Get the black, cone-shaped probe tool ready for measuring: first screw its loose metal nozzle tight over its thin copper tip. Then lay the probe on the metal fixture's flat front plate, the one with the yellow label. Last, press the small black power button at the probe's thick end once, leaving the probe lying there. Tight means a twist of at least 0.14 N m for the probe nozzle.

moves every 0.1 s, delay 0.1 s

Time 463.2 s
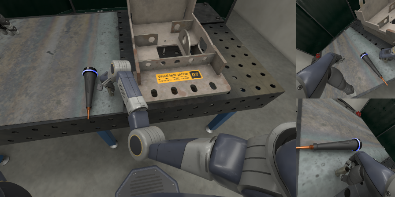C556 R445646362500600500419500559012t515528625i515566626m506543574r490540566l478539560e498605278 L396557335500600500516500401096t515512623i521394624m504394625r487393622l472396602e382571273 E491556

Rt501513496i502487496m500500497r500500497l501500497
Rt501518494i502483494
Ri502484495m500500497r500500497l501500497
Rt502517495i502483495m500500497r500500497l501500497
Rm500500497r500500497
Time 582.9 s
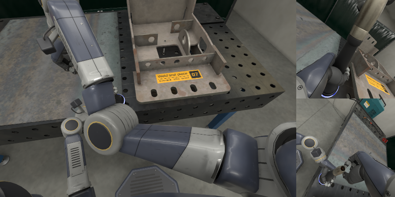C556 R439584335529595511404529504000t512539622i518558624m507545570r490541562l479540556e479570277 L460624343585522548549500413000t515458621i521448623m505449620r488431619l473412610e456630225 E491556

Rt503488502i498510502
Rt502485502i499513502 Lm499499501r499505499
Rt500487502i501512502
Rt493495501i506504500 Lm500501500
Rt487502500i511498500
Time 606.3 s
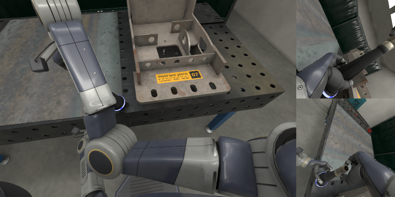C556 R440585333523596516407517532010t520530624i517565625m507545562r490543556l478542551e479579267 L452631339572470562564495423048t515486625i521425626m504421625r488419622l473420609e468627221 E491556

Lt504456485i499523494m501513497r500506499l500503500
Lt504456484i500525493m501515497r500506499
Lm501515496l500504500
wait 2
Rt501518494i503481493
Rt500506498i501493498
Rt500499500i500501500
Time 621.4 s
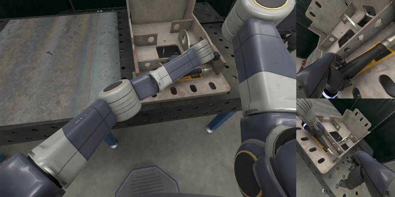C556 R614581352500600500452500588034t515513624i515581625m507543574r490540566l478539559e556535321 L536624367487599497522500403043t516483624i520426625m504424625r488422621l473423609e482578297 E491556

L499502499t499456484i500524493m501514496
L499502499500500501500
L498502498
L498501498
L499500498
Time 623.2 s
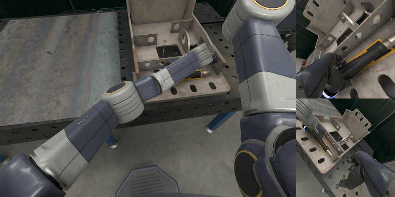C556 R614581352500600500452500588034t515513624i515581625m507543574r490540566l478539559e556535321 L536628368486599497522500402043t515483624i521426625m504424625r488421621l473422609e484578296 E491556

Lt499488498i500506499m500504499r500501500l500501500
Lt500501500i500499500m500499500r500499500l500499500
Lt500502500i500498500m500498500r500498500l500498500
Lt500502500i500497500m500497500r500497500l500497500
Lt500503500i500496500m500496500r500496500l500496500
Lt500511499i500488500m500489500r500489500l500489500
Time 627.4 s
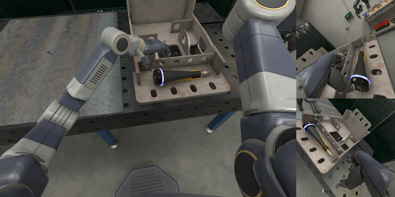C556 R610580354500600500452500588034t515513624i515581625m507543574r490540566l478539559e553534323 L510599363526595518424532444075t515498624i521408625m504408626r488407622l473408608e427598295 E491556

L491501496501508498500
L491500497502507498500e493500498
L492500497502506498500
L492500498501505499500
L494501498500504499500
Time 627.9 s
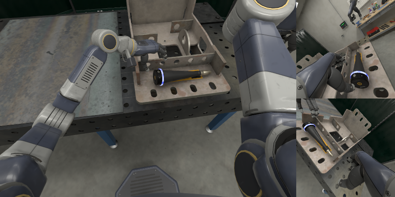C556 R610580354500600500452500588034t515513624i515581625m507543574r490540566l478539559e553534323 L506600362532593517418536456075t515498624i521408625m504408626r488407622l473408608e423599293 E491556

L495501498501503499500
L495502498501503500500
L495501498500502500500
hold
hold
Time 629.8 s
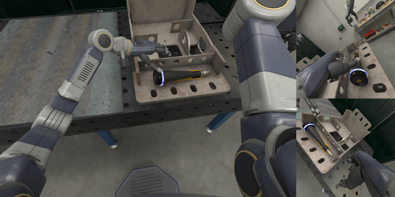C556 R610580354500600500452500588034t515513624i515581625m507543574r490540566l478539559e553534323 L503600361534593515415537462052t577432597i525369608m504362616r485375614l467394601e422600292 E491556

Lt486487492i501498497m500498498
Lt496502505i501507507m500526518r500510508
Lt493511513i502519516m500581518r503555522l503524515
Lt486518517i502524518m501606478r506597497l511566510
Lt477519513i502518512m501579441r507590454l517581477
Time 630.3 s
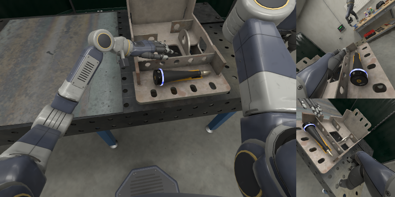C556 R610580354500600500452500588034t515513624i515581625m507543574r490540566l478539559e553534323 L503600361534593515415537462014t556402582i527366607m505381624r483374613l461384593e422600292 E491556

Li501510505r501550441l512555453
Li500508504m500503474r500511463l508518457
Lm500500493r501500489
Lt500502501m500500498r501499494l501499494
L499500498499499499500
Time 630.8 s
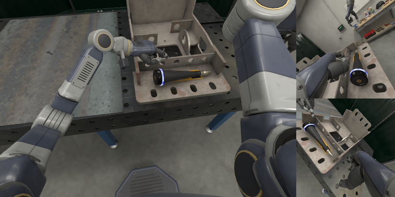C556 R610580354500600500452500588034t515513624i515581625m507543574r490540566l478539559e553534323 L503600361534593515415537462000t533421594i529388621m505460565r489463563l478463556e422600292 E491556

L499499497497497497500t500501500i500501500
L499499497495496495500
L499499497494495495500t499500499
L499499496493494495500
L499499495493494494500
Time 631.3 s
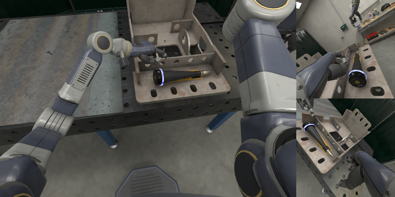C556 R610580354500600500452500588034t515513624i515581625m507543574r490540566l478539559e553534323 L503600360539592511420539454000t533422594i529390621m505460564r490462559l478462555e422602291 E491556

L499499495492494494500
L500499495492493493500
L500500494492492493500
L499500494491492493500
L498500494490492493500
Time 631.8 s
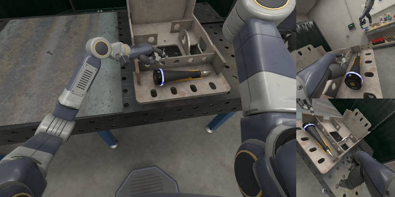C556 R610580354500600500452500588034t515513624i515581625m507543574r490540566l478539559e553534323 L504600358549587503432540439000t533422594i529390621m505460564r490462559l478462555e422606287 E491556

L498499493490492492500
L498499493490492492500
L499499493490491492500
L499500493490491491500
L499501492489491491500
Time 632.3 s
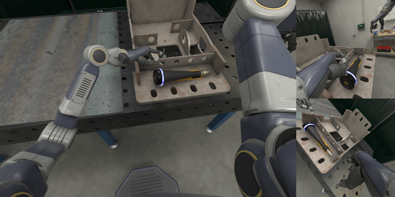C556 R610580354500600500452500588034t515513624i515581625m507543574r490540566l478539559e553534323 L504600355561579496449535421000t533422594i529390621m505460564r490462559l478462555e423611282 E491556

L498501492489490491500
L498501492489490491500
L498501491488491491500e501508487
L498501491488491491500e501508487
L498502491488490491500
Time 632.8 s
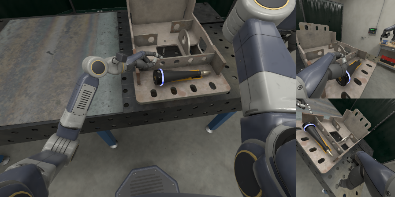C556 R610580354500600500452500588034t515513624i515581625m507543574r490540566l478539559e553534323 L504600351575565493471524407000t533422594i529390621m505460564r490462559l478462555e425618274 E491556

L497502492488490491500
L497502492489490491500
L497502491488490491500
L497502491488490491500
L498503492488490491500
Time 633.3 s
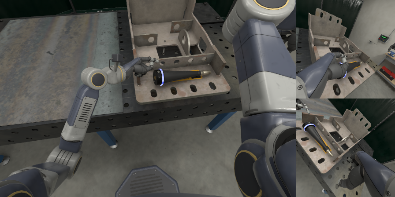C556 R610580354500600500452500588034t515513624i515581625m507543574r490540566l478539559e553534323 L504601347587549495492505400000t533422594i529390621m505460564r490462559l478462555e428624265 E491556

L498503492489490490500
L498503492489490491500
L498504493489491491500
L498504494489491491500
L498504495489491491500
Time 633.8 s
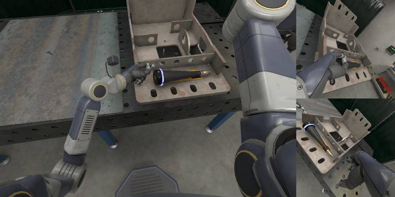C556 R610580354500600500452500588034t515513624i515581625m507543574r490540566l478539559e553534323 L503603344594533504510482402000t533422594i529390621m505460564r490462559l478462555e433628256 E491556

L498505495489491491500
L498505496489491492500
L499505497489491492500
L500505497490491492500
L500505498491492493500
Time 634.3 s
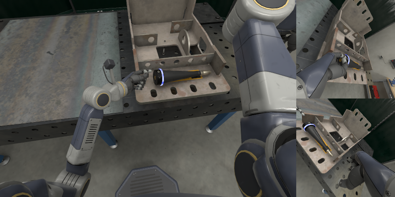C556 R610580354500600500452500588034t515513624i515581625m507543574r490540566l478539559e553534323 L503605342597518516522459411000t533422594i529390621m505460564r490462559l478462555e436630249 E491556

L500505499491493493500
L500505499491492493500
L500505500491493493500
L501505500492493493500
L501505501493493494500
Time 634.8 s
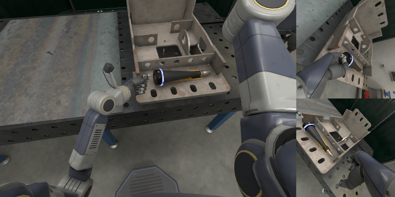C556 R610580354500600500452500588034t515513624i515581625m507543574r490540566l478539559e553534323 L503608343596509528527441424000t533422594i529390621m505460564r490462559l478462555e438631246 E491556

L501505501493494495500
L501505502493495495500
L502504502494495495500
L502504502496496496500
L501504503
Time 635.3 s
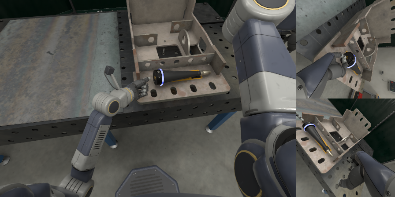C556 R610580354500600500452500588034t515513624i515581625m507543574r490540566l478539559e553534323 L504610345593503538528429436000t533422594i529390621m505460564r490462559l478462555e439631246 E491556

L501504503
L502504503500500500500
L502504503
L501503503
L501502503
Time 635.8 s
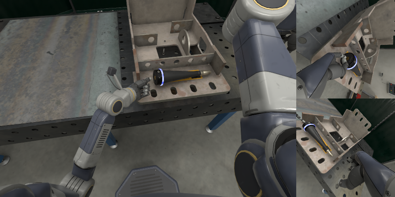C556 R610580354500600500452500588034t515513624i515581625m507543574r490540566l478539559e553534323 L505613347592502539529427438000t533422594i529390621m505460564r490462559l478462555e439631247 E491556

L501502502
L501502502
L501501502
L500501501
hold
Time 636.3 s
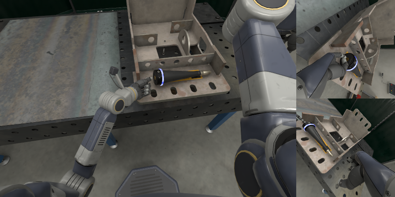C556 R610580354500600500452500588034t515513624i515581625m507543574r490540566l478539559e553534323 L506614349592502539528427438000t533422594i529390621m505460564r490462559l478462555e439631248 E491556

hold
hold
L499498497
L498497496
L498497496
L498496495
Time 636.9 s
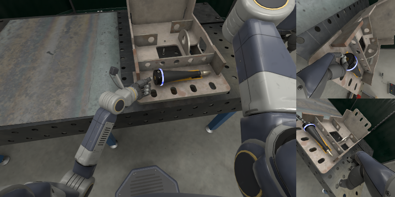C556 R610580354500600500452500588034t515513624i515581625m507543574r490540566l478539559e553534323 L506614349592502539529427438000t533422594i529390621m505460564r490462559l478462555e439631248 E491556

L497496494501501501500
L497495495501502502500
L497494495502504503500
L497494494504506504500
L497494494504507505500
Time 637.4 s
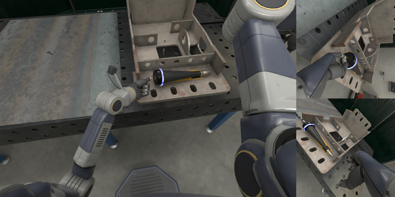C556 R610580354500600500452500588034t515513624i515581625m507543574r490540566l478539559e553534323 L505612347593505536529429435000t533422594i529390621m505460564r490462559l478462555e439631248 E491556

L497494494504508506500
L497493494505508507500
L497492494505508507500
L496492495505509507500
L496493496505510507500
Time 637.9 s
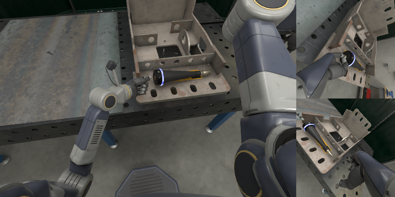C556 R610580354500600500452500588034t515513624i515581625m507543574r490540566l478539559e553534323 L504609343596513523527438426000t533422594i529390621m505460564r490462559l478462555e437630250 E491556

L496494496505510508500e491496513
L496494495506510508500e490495513
L496493496506510508500
L496493497506511509500
L496494498506511509500
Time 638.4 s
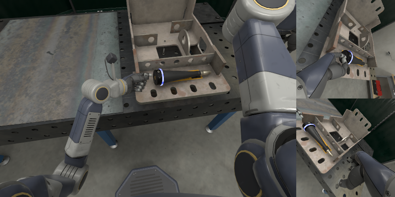C556 R610580354500600500452500588034t515513624i515581625m507543574r490540566l478539559e553534323 L502606341596527507520450416000t533422594i529390621m505460564r490462559l478462555e433628257 E491556

L496494499506511509500
L496494499507512509500
L496494500507512509500
L496495501507512510500
L497495501507512510500
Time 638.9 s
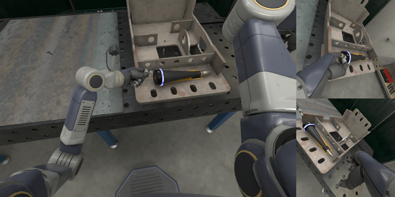C556 R610580354500600500452500588034t515513624i515581625m507543574r490540566l478539559e553534323 L500604340590544490508464407000t533422594i529390621m505460564r490462559l478462555e429623266 E491556

L497495502507512510500
L497496502507512510500
L498497503507513510500
L498498504507513510500
L498498504507512510500
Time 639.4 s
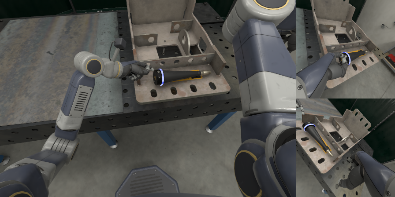C556 R610580354500600500452500588034t515513624i515581625m507543574r490540566l478539559e553534323 L499603342575562478491476403000t533422594i529390621m505460564r490462559l478462555e425616277 E491556

L498498504507512510500
L498498505507512510500
L498498506507512510500
L499499505507512509500
L499500505507512509500
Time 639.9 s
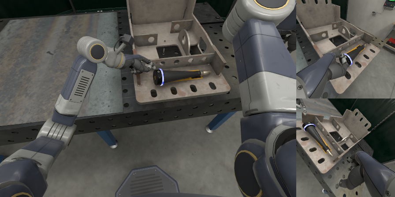C556 R610580354500600500452500588034t515513624i515581625m507543574r490540566l478539559e553534323 L497603345555578471471485405000t533422594i529390621m505460564r490462559l478462555e423607286 E491556

L499500505507512510500
L499501506507511510500
L500501506507511509500
L500501506506511509500e500485511
L500502506506511509500e500485511
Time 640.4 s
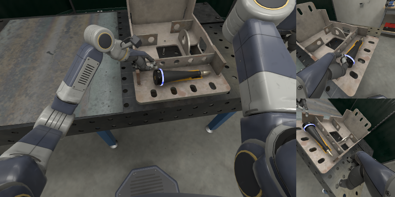C556 R610580354500600500452500588034t515513624i515581625m507543574r490540566l478539559e553534323 L496604349533590472453490412000t533422594i529390621m505460564r490462559l478462555e423600292 E491556

L499502506506510508500
L499502505506510508500
L499502505506510508500
L500502505506509507500
L500501505505509507500
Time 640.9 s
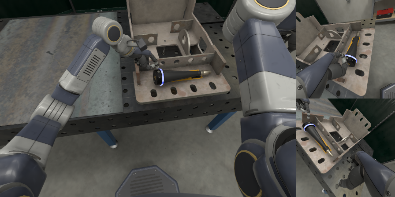C556 R610579354500600500452500588034t515513624i515581625m507543574r490540566l478539559e553534323 L496605353512597478438490423000t533422594i529390621m505460564r490462559l478462555e424593297 E491556

L500501504505508507500
L500502503505508506500
L500502502505508506500
L500501502504507505500
L500501502504506505500
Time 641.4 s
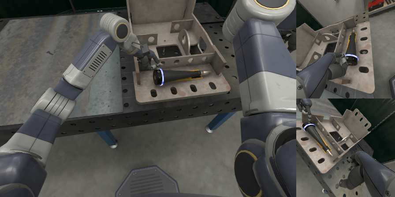C556 R610580354500600500452500588034t515513624i515581625m507543574r490540566l478539559e553534323 L496607356496599486427488433000t533422594i529390621m505460564r490462559l478462555e426588300 E491556

L500501501503505504500
L500500500502503502500
hold
hold
L499499498500500500500
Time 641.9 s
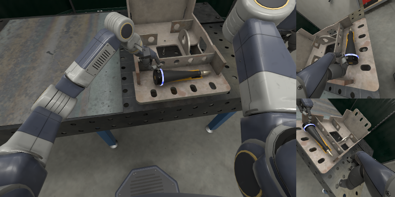C556 R610579354500600500452500588034t515513624i515581625m507543574r490540566l478539559e553534323 L496607357489599491423486438000t533422594i529390621m505460564r490462559l478462555e427587301 E491556

hold
L499500498
hold
L499501497
L500501497
L500501498
L499502499
L499502499
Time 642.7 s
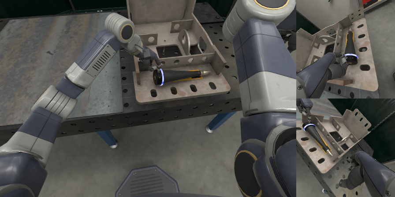C556 R610579354500600500452500588034t515513624i515581625m507543574r490540566l478539559e553534323 L496608357489599491423486438000t533422594i529390621m505460564r490462559l478462555e427587301 E491556

L499502498
L499501498
L498501498
hold
L499502499
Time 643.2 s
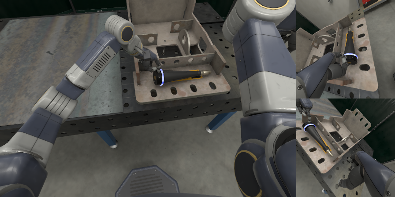C556 R610579354500600500452500588034t515513624i515581625m507543574r490540566l478539559e553534323 L496609356489599491423486438000t533422594i529390621m505460564r490462559l478462555e427588301 E491556

L499502499
L499502498
L499502498
hold
L499503499
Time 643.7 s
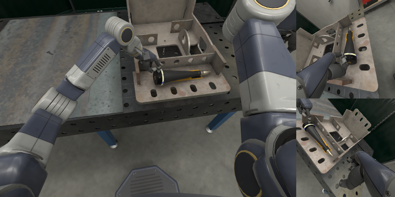C556 R610579354500600500452500588034t515513624i515581625m507543574r490540566l478539559e553534323 L496610356490599492423487438000t533422594i529390621m505460564r490462559l478462555e427589300 E491556

Li500501501
L499499499500500500500
hold
L499500499499500501500
hold
Li499500500
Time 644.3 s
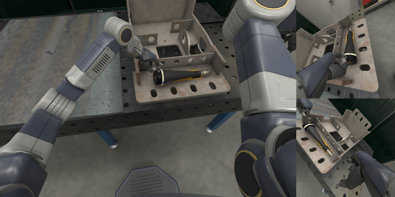C556 R610580354500600500452500588034t515513624i515581625m507543574r490540566l478539559e553534323 L496610357490599491423487438000t533422594i529390622m505460564r490462559l478462555e427589300 E491556

hold
Li500499499
L499498499
L500495499i500501500
L500492499
L499489499
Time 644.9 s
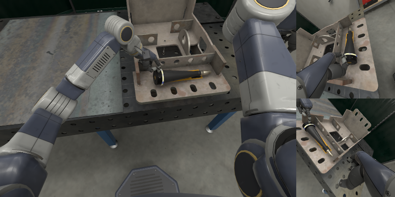C556 R610579354500600500452500588034t515513624i515581625m507543574r490540566l478539559e553534323 L496609357490599491423486438000t533422594i529389621m505460564r490462559l478462555e427588301 E491556

L499486499
L500486498
L500490498
hold
hold
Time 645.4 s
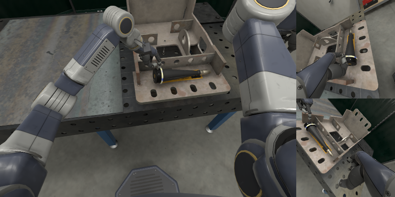C556 R610579354500600500452500588034t515513624i515581625m507543574r490540566l478539559e553534323 L496603356490599491423486438000t533422594i529390621m505460564r490462559l478462555e428585302 E491556

hold
hold
L498500499
hold
hold
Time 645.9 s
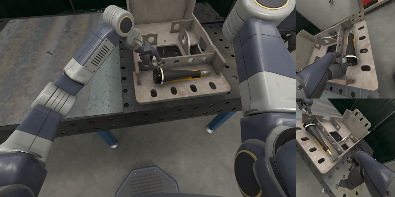C556 R610579354500600500452500588034t515513624i515581625m507543574r490540566l478539559e553534323 L496603357490599491423486438000t533422594i529390621m505460564r490462559l478462555e428585302 E491556

Rt499497500i500502500 L498496499
Rt499489500i500511500 L498493498501500499500
Rt500481500i500519500 L497490498502500498500
Rt500478498i500522498 L496488497502500498500
Ri501514498 L496486496503500497500
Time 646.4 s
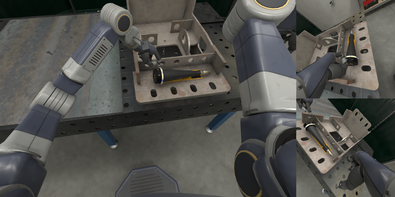C556 R610580354500600500452500588050t515503625i515592626m507543574r490540566l478539559e553534322 L495601357491599492423488438000t533422594i529390621m505460564r490462559l478462555e427585302 E491556

L495485495503500496500
L492484494503500496500
L490484493503500496500
L488483492504500496500
L486483490504500495500
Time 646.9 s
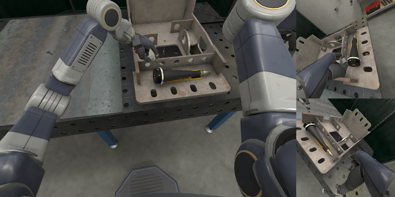C556 R610580354500600500452500588072t515488623i516606624m507543574r490540566l478539559e553534323 L492593355498600498422497437000t533422594i529390621m505460564r490462559l478462555e423585301 E491556

L485483487504500495500
L483484486504500495500e484504492
L481486484503500495500e483505490
L481488483503500495500
L480489482504500496500
